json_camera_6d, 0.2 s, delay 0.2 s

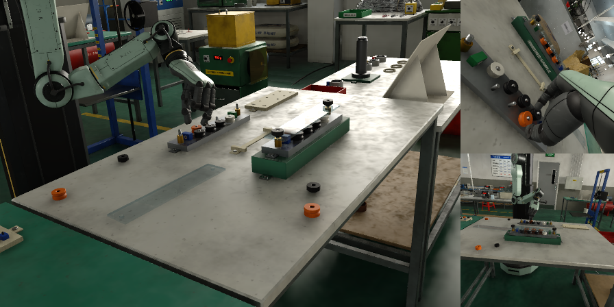R -95 -97 1288, -8 99 8, 81 11 -57, 20, tips 19 29 149, 20 83 150, 8 52 86, -13 48 76. Base. Camera 435, -6 -93 -37
{"arm": {"position": [-0.095, -0.097, 1.288], "rotation": [0.574, -0.018, 0.818, 0.815, 0.111, -0.569], "gripper": 0.020, "thumb": [0.019, 0.029, 0.149], "index": [0.020, 0.083, 0.150], "middle": [0.008, 0.052, 0.086], "ring": [-0.013, 0.048, 0.076]}, "base": [0.000, 0.000, 0.000]}

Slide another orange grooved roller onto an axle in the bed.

{"arm": {"position": [-0.093, -0.101, 1.281], "rotation": [0.574, -0.017, 0.819, 0.815, 0.111, -0.569], "gripper": 0.024, "thumb": [0.019, 0.025, 0.149], "index": [0.019, 0.088, 0.150], "middle": [0.008, 0.052, 0.089], "ring": [-0.013, 0.049, 0.079]}, "base": [0.000, 0.000, 0.000]}
